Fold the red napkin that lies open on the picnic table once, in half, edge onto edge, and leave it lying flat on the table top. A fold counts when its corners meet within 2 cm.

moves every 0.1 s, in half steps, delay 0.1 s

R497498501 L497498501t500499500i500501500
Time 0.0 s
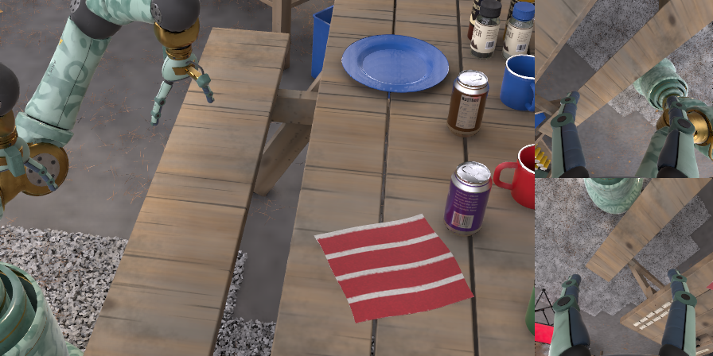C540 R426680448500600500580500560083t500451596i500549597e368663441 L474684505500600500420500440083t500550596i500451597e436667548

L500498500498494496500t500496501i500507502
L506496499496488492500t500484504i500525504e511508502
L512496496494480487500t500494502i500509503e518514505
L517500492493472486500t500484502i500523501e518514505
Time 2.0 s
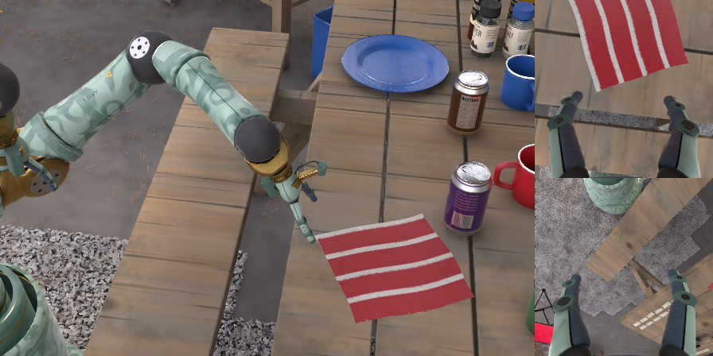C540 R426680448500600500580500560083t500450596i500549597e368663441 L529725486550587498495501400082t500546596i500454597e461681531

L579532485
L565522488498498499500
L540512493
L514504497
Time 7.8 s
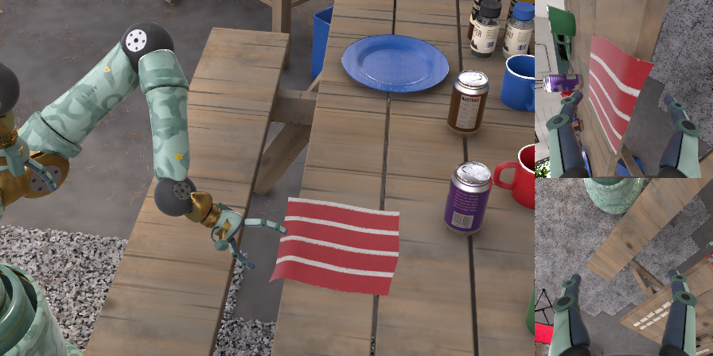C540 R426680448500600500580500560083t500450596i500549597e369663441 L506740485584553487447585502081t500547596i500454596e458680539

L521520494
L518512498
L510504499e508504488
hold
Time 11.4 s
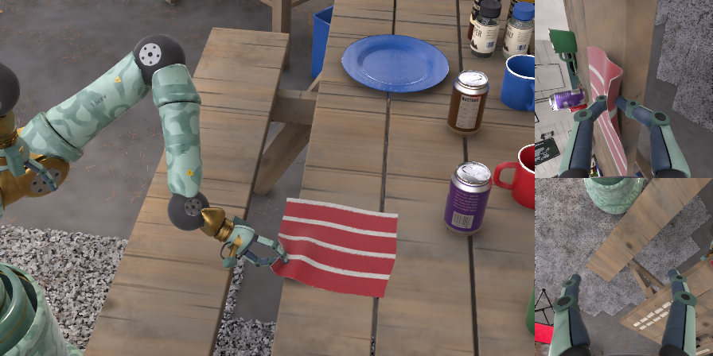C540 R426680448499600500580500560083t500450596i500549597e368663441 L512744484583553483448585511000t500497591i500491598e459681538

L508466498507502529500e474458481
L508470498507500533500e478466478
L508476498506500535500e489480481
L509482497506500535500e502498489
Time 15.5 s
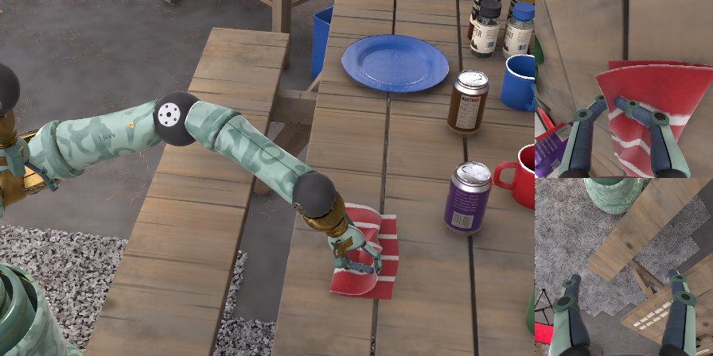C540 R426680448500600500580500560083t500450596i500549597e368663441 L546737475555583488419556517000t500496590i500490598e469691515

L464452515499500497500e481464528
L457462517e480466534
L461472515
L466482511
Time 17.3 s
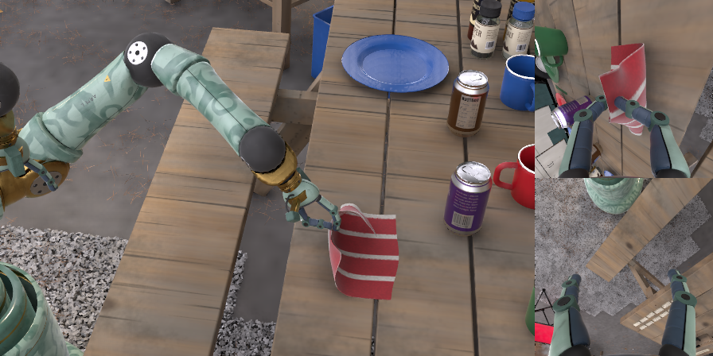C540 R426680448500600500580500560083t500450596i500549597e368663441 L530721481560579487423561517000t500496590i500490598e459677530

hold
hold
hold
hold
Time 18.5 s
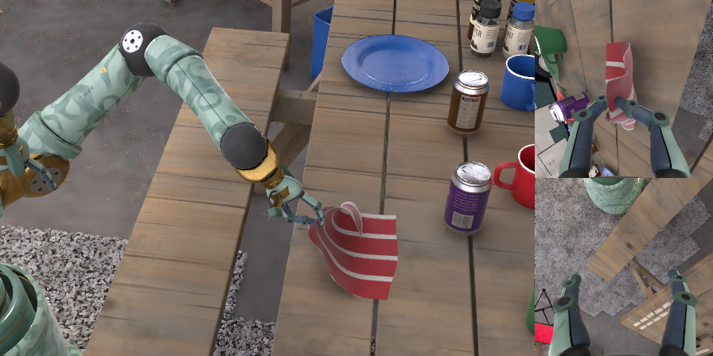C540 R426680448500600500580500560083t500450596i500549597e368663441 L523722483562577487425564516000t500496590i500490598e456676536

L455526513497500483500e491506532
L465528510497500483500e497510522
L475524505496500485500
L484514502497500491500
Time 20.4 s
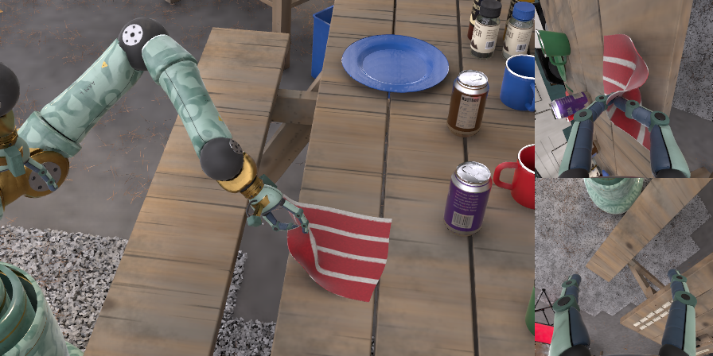C540 R426680448500600500580500560083t500450596i500549597e369663441 L522729487569570480433572519000t500496590i500490598e456680543

L574494497501500503500
L573494488
L564496468502500501500
L553504453501500503500
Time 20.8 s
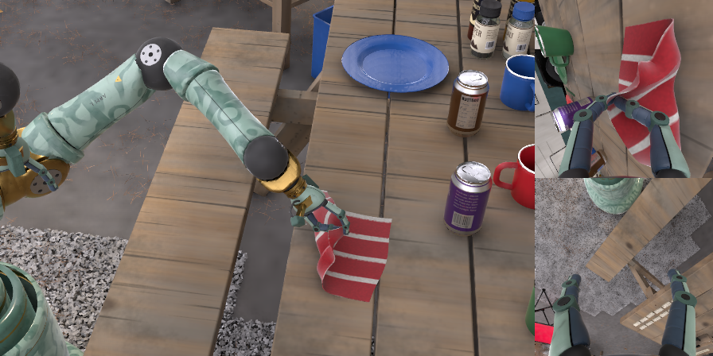C540 R426680448500600500580500560083t500450596i500549597e368663441 L538729483567571481431570520000t500496590i500490598e463685534

L541524453503500507500
L530542462504500512500
L514548471506500521500
L498544477507500526500
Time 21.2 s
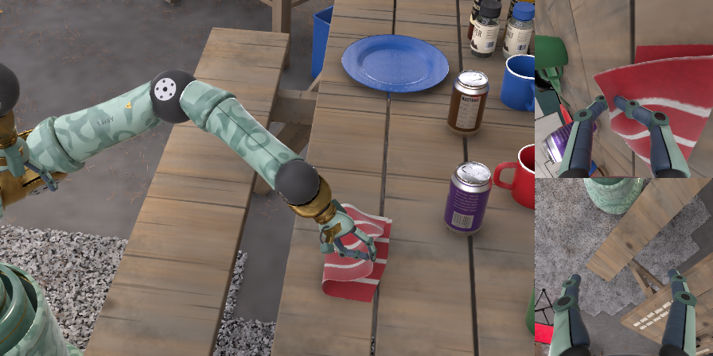C540 R426680448500600500580500560083t500450596i500549597e368663441 L545735476562576483426564521000t500496590i500490598e468690523

L487530484506500523500
L482516491504502519500
L488504497502500511500
L493500500502500504500
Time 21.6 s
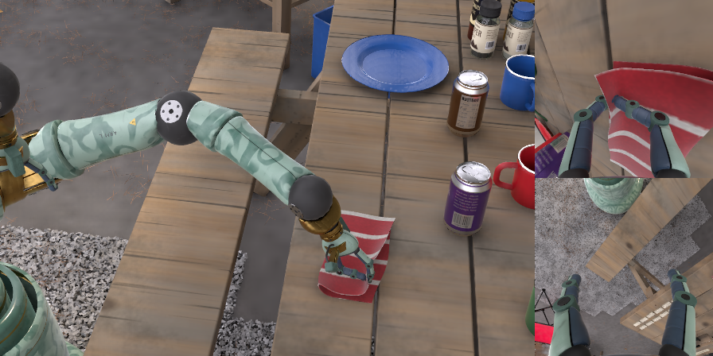C540 R426680448500600500580500560083t500450596i500549597e368663441 L543742472548586486417550524000t500496590i500490598e471695515

hold
L496498502500500500500
L497496501i500495499
Li500479499
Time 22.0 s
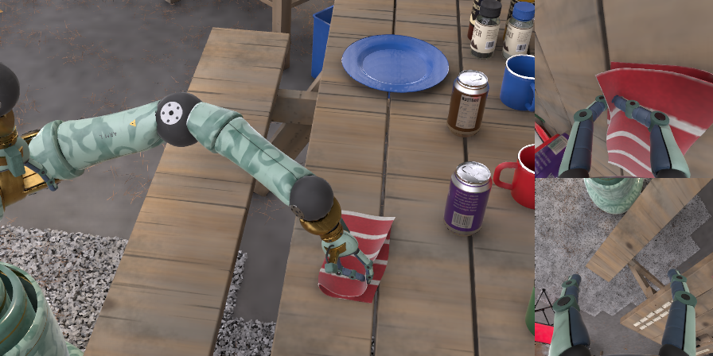C540 R426680448500600500580500560083t500450596i500549597e368663441 L543742472548587486417550524000t500496590i500489598e471695515

Li500467499
Li500468499
hold
hold
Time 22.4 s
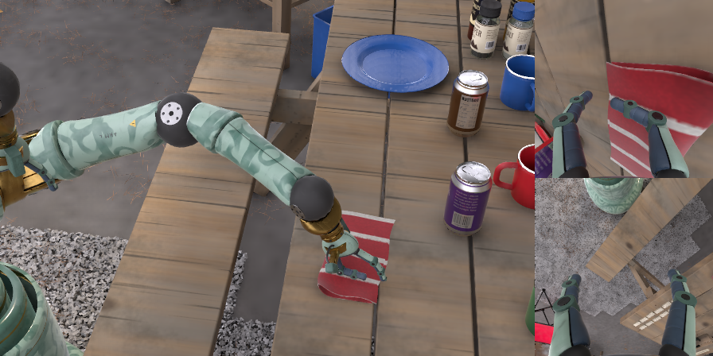C540 R426680448500600500580500560083t500450596i500549597e368663441 L543742472548587486417550524025t500493588i500456598e471695515

hold
Lt500500499
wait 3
Lt500500501
hold
L494496501
L487484498499500497500
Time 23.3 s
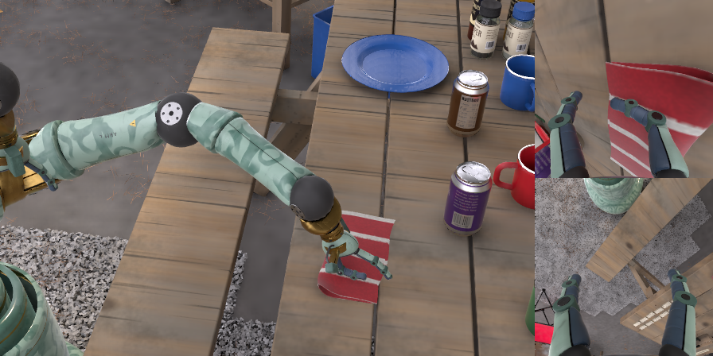C540 R426680448500600500580500560083t500450596i500549597e368663441 L543741472548587486417550524028t500493588i500453597e471695515

L478472497498500492500
L463472495497500486500
L450482493496500485500e479456524
L448498495496500485500e477460521
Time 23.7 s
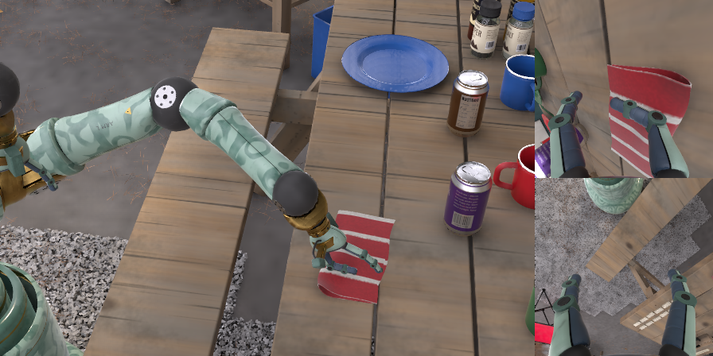C540 R426680448500600500580500560083t500450596i500549597e368663441 L538737471554583485420556523028t500493588i500453597e469690519

L455512496496500488500
L471524497
L486528500
L496522499
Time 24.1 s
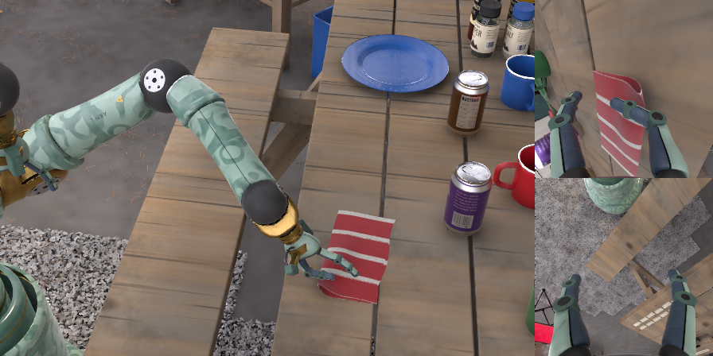C540 R426680448500600500580500560083t500450596i500549597e368663441 L531741470559579483424562522028t500493588i500453597e465684522

L497514501
L497506501
L496500499
L496488499
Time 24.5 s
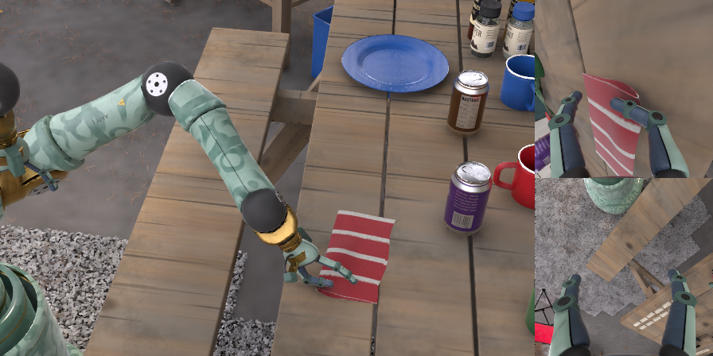C540 R426680448500600500580500560083t500450596i500549597e368663441 L530744470559579483424562522028t500493588i500453597e466685521

L494476501
L491458503
L487448506
L489462505
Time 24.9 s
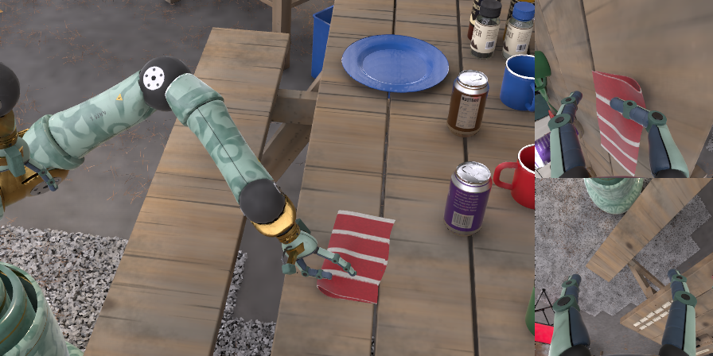C540 R426680448500600500580500560083t500450596i500549597e368663441 L529736471559579483424562522028t500493588i500453597e464682524

hold
hold
hold
L479478506t500511505i500513500
L462458511t500539510i500503500
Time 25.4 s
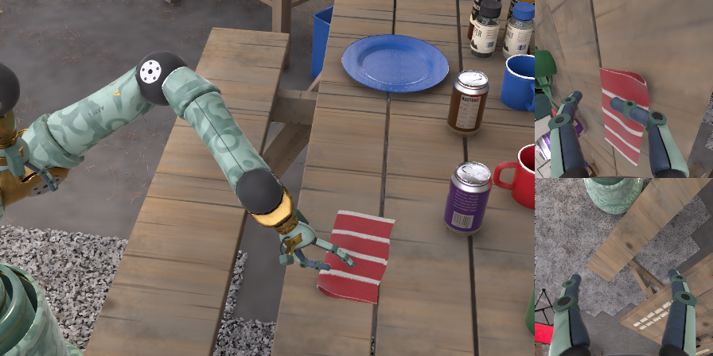C540 R426680448500600500580500560083t500450596i500549597e368663441 L529735471559579483424561522028t500493588i500453597e463681525

L441444516t500552508i500496499
L429442520t500545503
L422444523i500493500e468482551
L423450521t500510498i500497500
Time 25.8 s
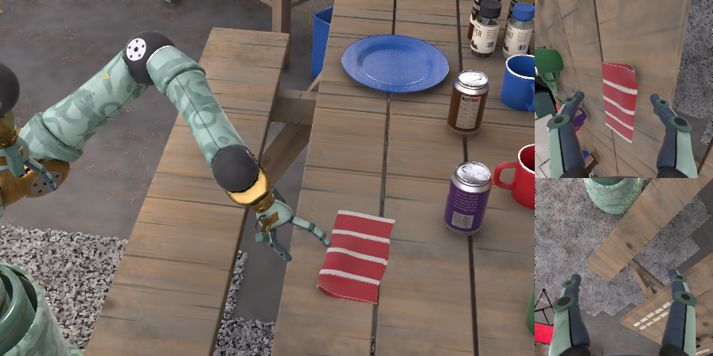C540 R426680448500600500580500560083t500450596i500549597e368663441 L518725474559579483424562522075t500540599i500454597e457676532

L436462517
L450472515
L471484507
hold
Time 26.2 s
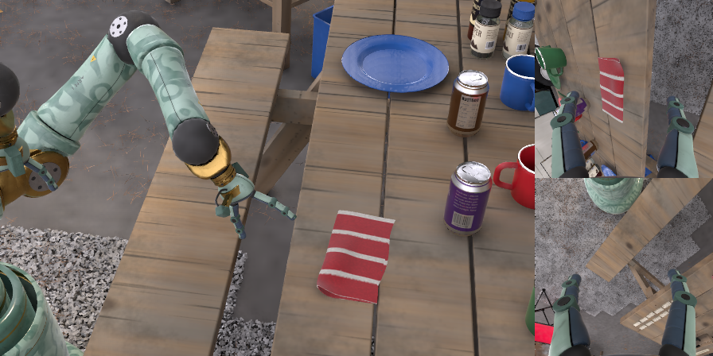C540 R426680448500600500580500560083t500450596i500549597e368663441 L504716478559579483424562522083t500550597i500451597e450673542

L497498501
hold
hold
hold
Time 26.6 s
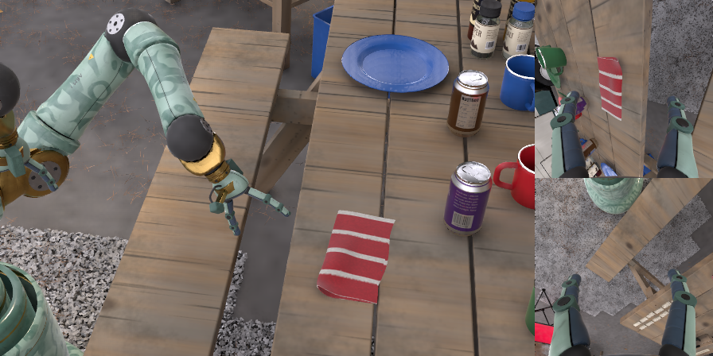C540 R426680448500600500580500560083t500450596i500549597e368663441 L504716478559579483424561522083t500550597i500451597e450673542

hold
hold
hold
hold
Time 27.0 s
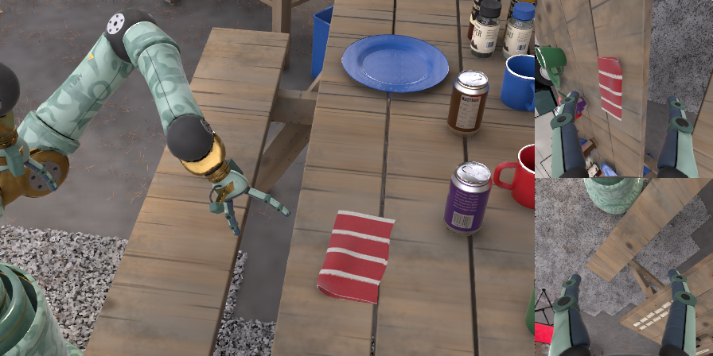C540 R426680448500600500580500560083t500450596i500549597e368663441 L504716478559579483424561522083t500550597i500451597e450673542

done
